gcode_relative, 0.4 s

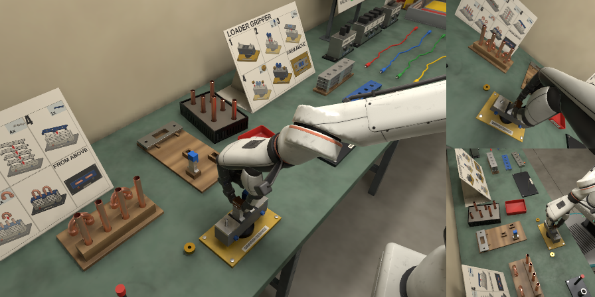R 517 42 127, 0 0 -100, 97 -26 0, 5, tips 22 46 177, 23 83 178, 9 62 94, -14 58 83, -30 58 75. Base. Camera 314 508 724, 35 -67 -66, -88 -47 1

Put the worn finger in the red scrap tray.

G91 G1 X1.2 Y-0.1 Z22.0 A0.0 B0.0 C0.0 S0.0
M100 (middle) 0.1 1.1 -2.6
M100 (ring) -0.9 1.8 -1.8
M100 (little) -0.6 1.1 -2.0
